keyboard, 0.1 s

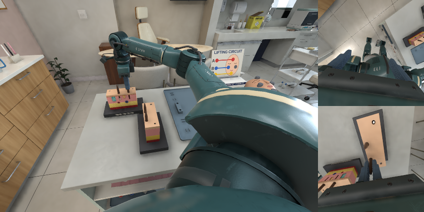R -159 330 551, 0 100 0, -19 0 98, 10. L -260 -17 -48, 0 100 0, 62 0 79, 110. Base. Head -52 40. Camera 1370, 0 64 77, 100 0 0

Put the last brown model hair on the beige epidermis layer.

R> a1 f3 s1 x9
